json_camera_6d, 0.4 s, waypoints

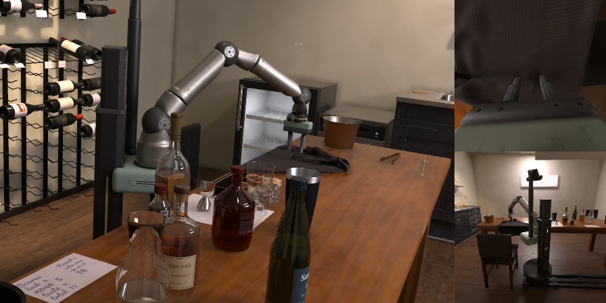R 284 -10 2346, -8 97 24, -90 -18 40, 40. Base. Camera 1331, 8 -97 -24
{"arm": {"position": [0.284, -0.010, 2.346], "rotation": [-0.426, 0.183, -0.886, -0.901, -0.176, 0.397], "gripper": 0.040}, "base": [0.000, 0.000, 0.000]}

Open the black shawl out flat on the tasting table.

{"arm": {"position": [0.282, 0.020, 2.356], "rotation": [-0.427, 0.183, -0.886, -0.900, -0.175, 0.398], "gripper": 0.040}, "base": [0.000, 0.000, 0.000]}
